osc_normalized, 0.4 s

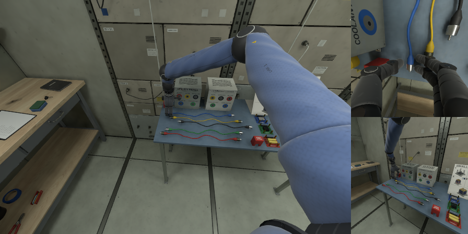R 946 -103 37, 16 -2 -99, -96 22 -16, 28, tips 0 -26 176, 15 25 178, -15 25 178. Base. Camera 137 -21 758, 71 -11 -70, -16 -99 0

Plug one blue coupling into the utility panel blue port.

[-0.006, 0.001, -0.048, 0.000, 0.000, 0.000, 0.63, 0.000, 0.000, 0.000, 0.000, 0.000, 0.000, 0.000, 0.000, 0.000, 0.000, 0.000, 0.000]
